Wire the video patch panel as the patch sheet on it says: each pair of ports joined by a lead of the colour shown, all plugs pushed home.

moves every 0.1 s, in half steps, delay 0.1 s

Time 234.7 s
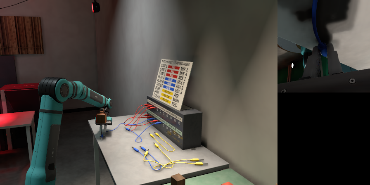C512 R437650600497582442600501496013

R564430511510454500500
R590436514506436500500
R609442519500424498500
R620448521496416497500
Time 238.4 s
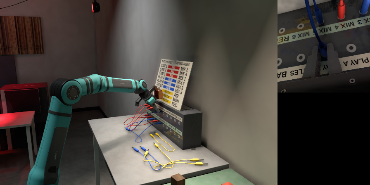C512 R533616625556580521464501593013

R494498498
hold
hold
hold
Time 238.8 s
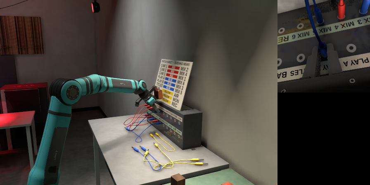C512 R533616625557579522464500593013

R499496497500500500513
R497494497
R495492496500500500511
R486482492
R475472486502496501504
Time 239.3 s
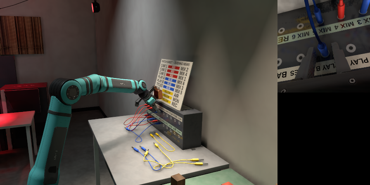C512 R533616625557579521464500593030

R464464478503486499500
R457460468501474496508
R456462460502456494500
R457470454504442495509
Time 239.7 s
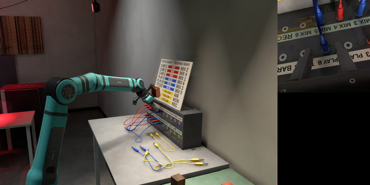C512 R528611622556579526458500591042

R464478453506432494500
R469486453506430494500
R474496456507430495506
R481508457506432497500
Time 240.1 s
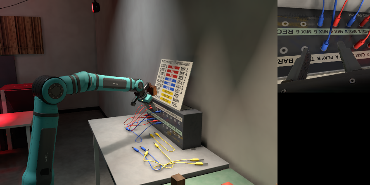C512 R521607614545577546428500570051

R486520460508434497500
R495540463508432497500
R504558464508428498500
R512578465508422499500
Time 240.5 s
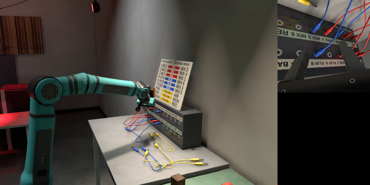C512 R519611608525574562407500537057

R521598463510418499503
R523604464510420500500
R523600465510426502500
R518580471508440503500
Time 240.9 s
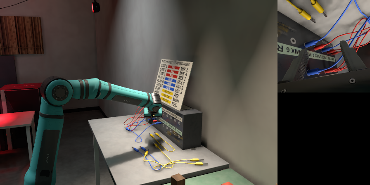C512 R522626602495570571400501492060

R512560478504456503500
R506536485501472502500
hold
R500504494
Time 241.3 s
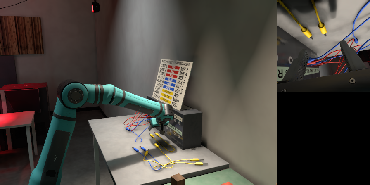C512 R524638598474568569407501464060

hold
hold
hold
hold
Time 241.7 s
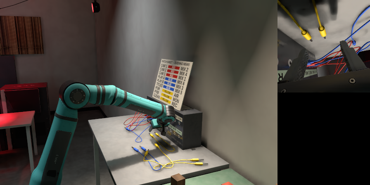C512 R525639597472568568408500461060

R498498499500500500471
R494508508
R490520520
R484536532
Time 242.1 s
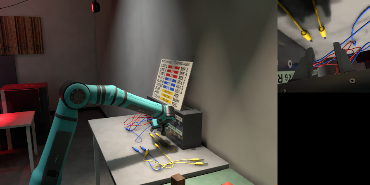C512 R524640598472568568408500461031

R479546539498502499500
R482548534
R486544524
R493534512
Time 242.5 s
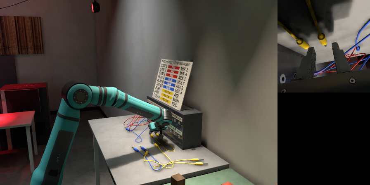C512 R522647604472569567408500462031

R495524507
R497512503
hold
R498500499
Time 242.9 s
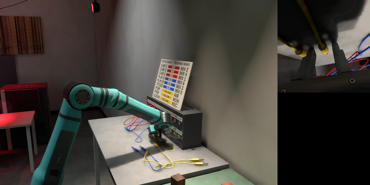C512 R521652606472569567407500462031

R499498497500500500468
hold
hold
hold
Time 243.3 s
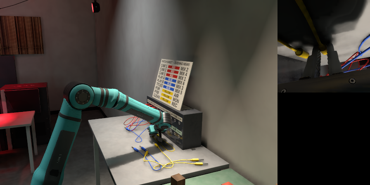C512 R521652606472569567407500462013

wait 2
R498486499
R498472499
R499450497
R497430497
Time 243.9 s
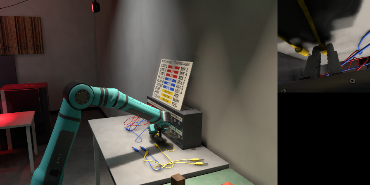C512 R521650606472569567407500462013

R497408497
R498390495502502501500
R498376488503508499500
R497370481501514498500
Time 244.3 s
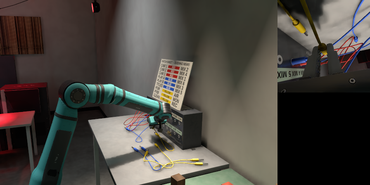C512 R521635606473568568407500463013

R494362472500522500500
R490358462500528500500
R492354455500534500500
R491352452500538500500
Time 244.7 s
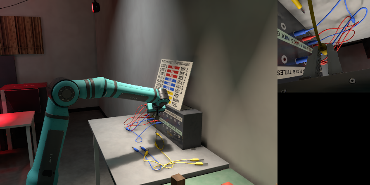C512 R520612601482569570403500475013

R491352451500540500500
R492350450500540498500
R491350449500540498500
R492350448500538500500
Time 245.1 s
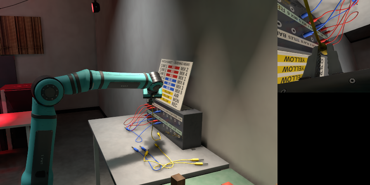C512 R519587593498569573400500498013

R491350448500538500500
R490350449500538500500
R490350449500540498500
R490350447500540498500
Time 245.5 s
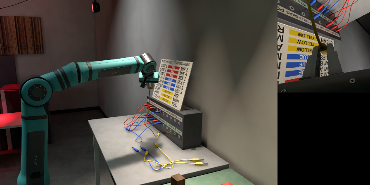C512 R518562584515569571402499521013

R491350447500540500500
R490352447500540500500
R489358442500538500500
R484368435499536498500
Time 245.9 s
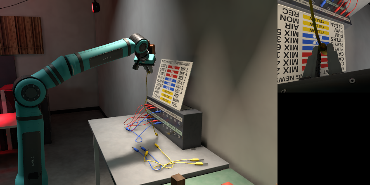C512 R516537576531569565410499543013

R481394420500532500500
R474422404500528500500
R467456383500522500500
R462482366499516498500
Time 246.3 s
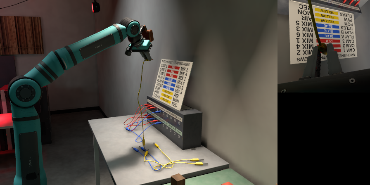C512 R513520562542569559419499559013

R456500355499514498500
R455510352499512498500
R455516359500512500500
R457526374498512501500
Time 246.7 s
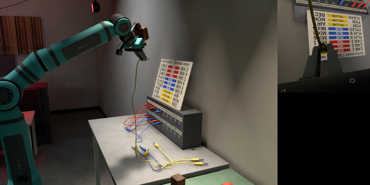C512 R506520538547569555424500565013

R462542411498512501500
R466560453497512500500
R473580506497512500500
R477598548499512501500
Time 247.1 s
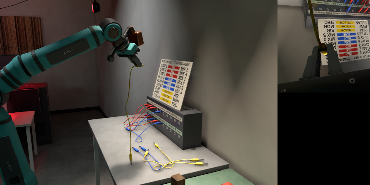C512 R501526524550569552428499570013

R481610576500512500500
R479616588500512500500
R481616591500512500500
R485618593500512500500
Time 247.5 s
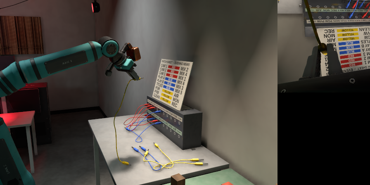C512 R497546536554569547435500576013

R496620588500512500500
R510620583501512498500
R528622575503514500500
R539616565503514500500
